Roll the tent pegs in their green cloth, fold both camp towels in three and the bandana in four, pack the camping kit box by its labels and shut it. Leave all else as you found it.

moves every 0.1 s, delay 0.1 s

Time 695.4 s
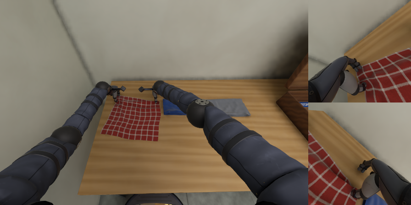C550 R500664398500600500492500600062t514508625i524585625m506585625r490540566l478539559e542585310 L433664397500600500505500400044t515480624i524420625m506422625r490460561l479461555e421606294 E500550

R501491478 L500491481500506500500
R501493475500501500500 L499494479500506500500
R501494475500502500500 L499495480500506500500m500499500l500500501
R501495476500502500500 L500495480500506500500
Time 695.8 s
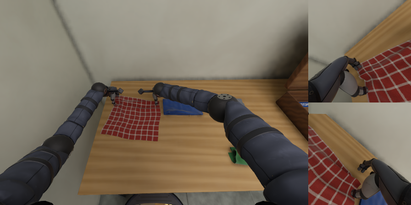C550 R501661388500600501494499600062t514508625i524585625m506585625r490540566l478539559e558583313 L433661389500600500496500400061t514491625i524415625m506415626r490460566l479461559e414611286 E500550

R501496476 L501495480500505500500
R501499474e519497499 L500498481500503500500
R501502472e518498498 L500502481
R501504472e515501497 L501505481
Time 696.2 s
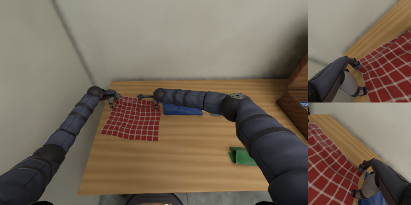C550 R501660377500600501495499600062t514508625i524585625m506585625r490540566l478539559e567582312 L433660380500600501491501400061t514491625i524415625m506415626r490460566l479461559e408614279 E500550

R501505472e514503496 L501505481
R501504472e513503496 L501504481
R502503475 L501503483
R501502486 L500501491
